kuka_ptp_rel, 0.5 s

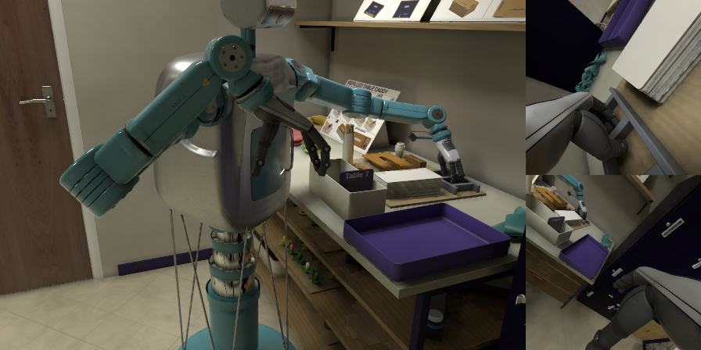R joints 22 73 24 135 102 -93 7, 338 -314 1123, 0 0 -100, 77 64 -1, 96, tips 15 -12 123, 21 106 124, 4 106 125. L joints 55 57 -39 40 100 -63 -88, 539 567 848, 15 17 -97, -67 74 3, 28, tips 15 -25 124, 21 -68 126, 4 -68 125. Torso joints 304. Base. Camera 649 -963 1375, -46 82 -34, 87 49 0

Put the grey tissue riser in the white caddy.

L: PTP_REL {A1 0.13, A2 -0.12, A3 0.05, A4 -0.48, A5 0.02, A6 -0.14, A7 -0.38}
L: GRIP(16.3)
L: SET_thumb({thumb_x -0.1, thumb_y -6.2, thumb_z 0.0})
L: SET_index({index_x 0.0, index_y 6.1, index_z 0.0})
L: SET_middle({middle_x 0.0, middle_y 5.1, middle_z 0.0})
